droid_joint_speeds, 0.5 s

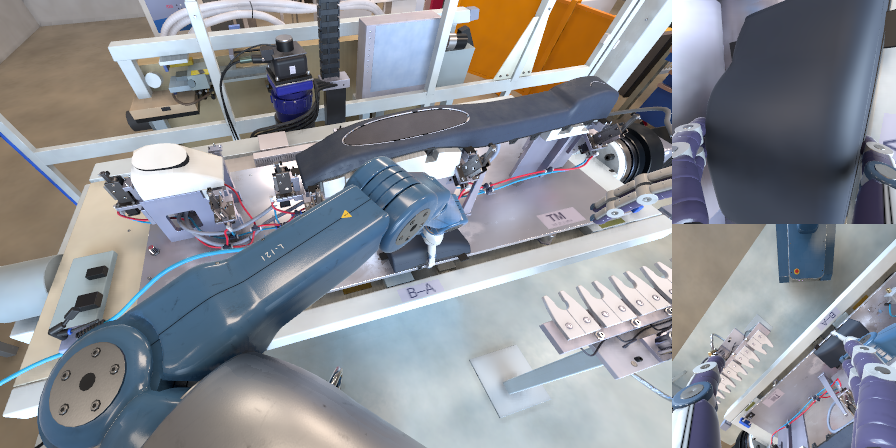R joints 161 0 86 0 -75 -90, 548 -225 454, 0 0 -100, 0 100 0, 126, tips 0 -75 146, 12 74 147, -12 74 147. L joints 101 -22 56 -26 -31 85, 704 67 47, 34 17 -92, -68 -64 -37, 126, tips 0 85 139, 12 -84 141, -12 -84 140. Torso joints 843. Camera 149 38 748, 53 31 -79, 49 -87 -1

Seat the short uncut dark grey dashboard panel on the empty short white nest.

[-0.01, 0.00, -0.01, 0.00, 0.00, 0.00, 0.00, 0.000, 0.000, 0.000, 0.000, 0.000, 0.000, 0.000, 0.000, 0.000, 0.38, 0.13, 0.74, 0.20, 0.45, -0.40, 0.00, 0.000, 0.000, 0.000, 0.000, 0.000, 0.000, 0.000, 0.000, 0.000, 0.000]
